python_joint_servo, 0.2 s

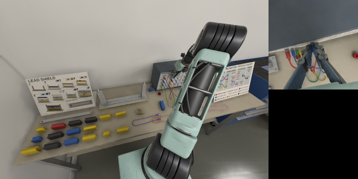R joints 44 39 3 83 16 43 -51, 558 -381 192, 36 -2 -93, -2 -100 1, 10. Torso joints 420. Base. Head -14 46. Camera -1 115 707, 67 -17 -72, -25 -97 0
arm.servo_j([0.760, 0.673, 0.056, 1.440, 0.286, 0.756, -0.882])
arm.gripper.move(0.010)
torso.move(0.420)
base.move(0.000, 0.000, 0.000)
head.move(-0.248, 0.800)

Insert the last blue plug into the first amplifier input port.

arm.servo_j([0.768, 0.669, 0.059, 1.444, 0.290, 0.760, -0.888])
arm.gripper.move(0.000)
head.move(-0.248, 0.799)
